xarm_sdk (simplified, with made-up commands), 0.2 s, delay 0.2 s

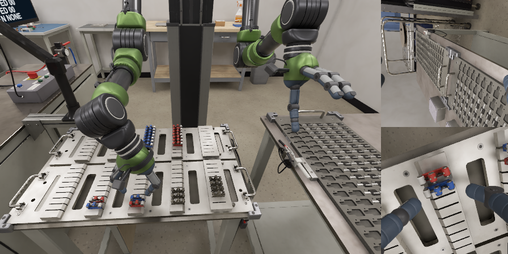R 681 -195 69, -1 -15 -99, -23 -96 15, 69, tips 0 -34 145, 12 31 147, -12 74 147. L 671 221 303, 88 0 -47, -47 0 -88, 126, tips 0 75 145, 12 -74 147, -12 -74 147. Base. Camera 987 -71 512, -79 6 -61, 6 100 2
right.set_servo_cartesian([680.6, -194.7, 69.4, 171.5, -1.6, -13.2])
right.set_gripper_position(468)
right.move_thumb(0.0, -34.1, 145.2)
right.move_index(11.5, 31.0, 146.7)
right.move_middle(-11.5, 73.7, 146.7)
left.set_servo_cartesian([670.9, 220.9, 303.0, -117.9, -0.2, -89.9])
left.set_gripper_position(850)
left.move_thumb(0.0, 75.2, 145.4)
left.move_index(11.5, -74.0, 146.6)
left.move_middle(-11.5, -74.0, 146.6)
base.move(0.0, 0.0, 0.0)

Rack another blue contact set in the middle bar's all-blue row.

right.set_servo_cartesian([682.9, -194.8, 44.6, 171.6, -1.9, -13.2])
right.set_gripper_position(470)
right.move_thumb(0.0, -34.3, 146.0)
right.move_index(11.5, 31.1, 146.6)
right.move_middle(-11.5, 73.6, 146.8)
left.set_servo_cartesian([670.6, 220.8, 303.3, -117.9, -0.2, -89.9])
left.move_index(11.5, -74.1, 146.5)
left.move_middle(-11.5, -74.1, 146.5)
base.move(0.1, 0.0, 0.0)
